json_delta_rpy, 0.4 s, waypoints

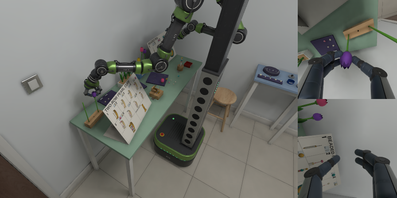R 380 -212 385, 98 2 -18, 18 0 98, 36, tips 0 -27 145, 12 26 147, -12 26 147. L 478 610 221, 25 -13 -96, 37 93 -3, 20, tips 0 18 144, 12 -19 146, -12 -20 146. Base. Camera -267 1138 983, 38 -62 -68, -84 -54 3

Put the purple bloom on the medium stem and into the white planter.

{"right": {"position": {"x": 0.7, "y": 0.7, "z": 0.0}, "thumb": {"thumb_x": 0.0, "thumb_y": -0.3, "thumb_z": 0.1}, "index": {"index_x": 0.0, "index_y": -0.1, "index_z": 0.1}, "middle": {"middle_x": 0.0, "middle_y": -0.1, "middle_z": 0.1}}, "left": {"position": {"x": 0.0, "y": -2.0, "z": 36.8}, "rotation": {"roll": -0.1, "pitch": 0.0, "yaw": 0.0}, "grip": 0.05, "thumb": {"thumb_x": 0.0, "thumb_y": -13.3, "thumb_z": -4.5}, "index": {"index_x": 0.0, "index_y": 14.2, "index_z": -6.0}, "middle": {"middle_x": 0.0, "middle_y": 15.0, "middle_z": -4.9}}, "base": {"forward": 0.1, "left": 0.0, "turn_left": 0.0}}
